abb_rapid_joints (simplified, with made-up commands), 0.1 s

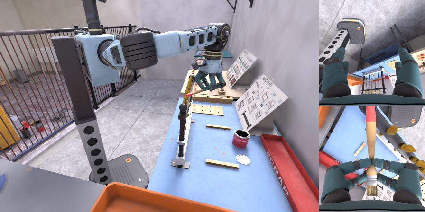R joints 39 102 -33 102 101 -98 -81, 353 -507 361, -6 0 -100, 6 100 0, 1, tips 19 -9 108, 19 8 108, -19 17 107, -19 -18 108. L joints 55 106 -61 107 -60 81 1, 340 438 304, 1 -38 -93, 100 3 0, 112, tips 18 66 131, 19 -66 131, -19 -66 131, -19 66 131. Torso joints 755. Base. Camera -121 -921 618, 44 76 -47, 86 -52 -3
T_ROB_R: MoveAbsJ [39.0,102.4,-32.9,102.2,101.2,-97.9,-81.1], v10, fine, tool0;
T_ROB_R: g_MoveTo 0.9;
T_ROB_R: Set_thumb [18.5,-8.9,108.3];
T_ROB_R: Set_index [18.6,8.2,108.0];
T_ROB_R: Set_middle [-18.6,16.8,107.2];
T_ROB_R: Set_ring [-18.6,-17.6,107.9];
T_ROB_L: MoveAbsJ [54.5,106.4,-60.9,106.8,-60.0,81.3,0.9], v10, fine, tool0;
T_ROB_L: g_MoveTo 111.7;
T_ROB_L: Set_thumb [18.4,66.1,131.4];
T_ROB_L: Set_index [18.6,-66.3,131.1];
T_ROB_L: Set_middle [-18.6,-66.0,131.0];
T_ROB_L: Set_ring [-18.6,66.2,130.9];
Set_torso [754.8];
Set_base [0.0,0.0,0.0];

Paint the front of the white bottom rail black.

T_ROB_R: MoveAbsJ [39.1,80.4,-27.8,94.7,83.9,-104.8,-76.6], v1000, fine, tool0;
T_ROB_R: g_MoveTo 0.0;
T_ROB_R: Set_thumb [18.5,1.0,100.3];
T_ROB_R: Set_index [18.6,-6.0,93.6];
T_ROB_R: Set_middle [-18.6,-0.9,93.2];
T_ROB_R: Set_ring [-18.6,-0.2,95.3];
T_ROB_L: MoveAbsJ [54.5,106.5,-61.0,106.8,-59.9,81.3,0.9], v10, fine, tool0;
T_ROB_L: Set_index [18.6,-66.0,130.8];
T_ROB_L: Set_middle [-18.6,-65.9,131.1];
T_ROB_L: Set_ring [-18.6,66.1,131.0];
Set_base [0.0,-0.1,0.0];
